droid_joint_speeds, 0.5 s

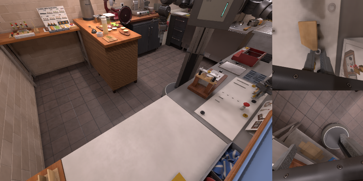R joints 120 51 -125 125 -71 9 -135, 431 -351 1186, 0 0 -100, -91 -42 0, 110. L joints 72 53 -120 67 -45 5 66, 476 541 887, 0 0 -100, 69 72 0, 14. Torso joints 940. Base. Camera 1477 -88 1580, -64 -30 -71, -44 90 0

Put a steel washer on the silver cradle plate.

[0.00, 0.00, 0.00, -0.01, 0.00, 0.00, -0.01, 0.00, 0.18, 0.21, 0.08, 0.87, -0.24, -0.45, 0.27, 1.00, 0.000, 0.000, 0.000, 0.000]
